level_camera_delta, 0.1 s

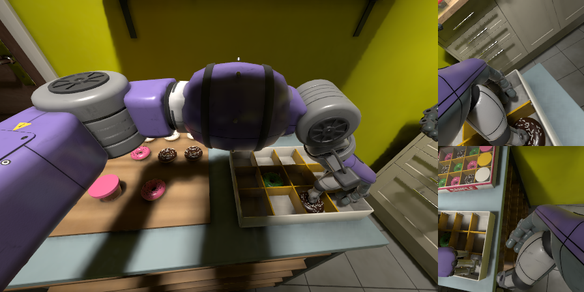R 420 144 220, -65 61 -46, -2 59 81, 39, tips 15 20 124, 21 74 125, 4 74 125, -12 75 122. L 237 289 168, 0 100 0, -100 0 -5, 52, tips 15 -13 124, 24 -80 125, 6 -80 125, -10 -40 66. Base. Camera 325, 0 65 76, 100 0 0

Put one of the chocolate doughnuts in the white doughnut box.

R500500500t500500500i500500500m500500500 L500505500t500500500i500500500m500501500r500500500 B500500500
